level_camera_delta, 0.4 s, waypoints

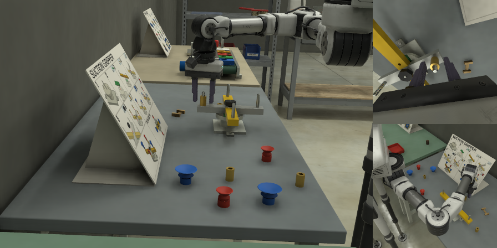R 66 355 1346, 3 100 5, -96 1 28, 42. Base. Camera 452, 1 31 95, 100 -3 0

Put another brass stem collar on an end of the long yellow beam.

R496474485500500500500
